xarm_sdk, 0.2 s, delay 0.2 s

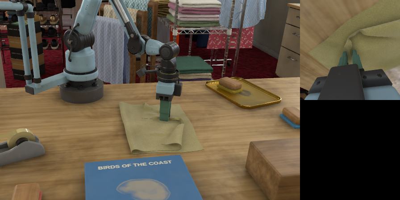R 344 22 15, 0 0 -100, 35 -94 0, 18. Camera 808 -797 495, -49 77 -41, 83 55 4
arm.set_servo_cartesian([344.0, 22.3, 15.4, 180.0, 0.2, 20.7])
arm.set_gripper_position(166)

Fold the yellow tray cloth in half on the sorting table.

arm.set_servo_cartesian([343.9, 22.3, 15.3, 179.9, 0.2, 20.7])
arm.set_gripper_position(113)
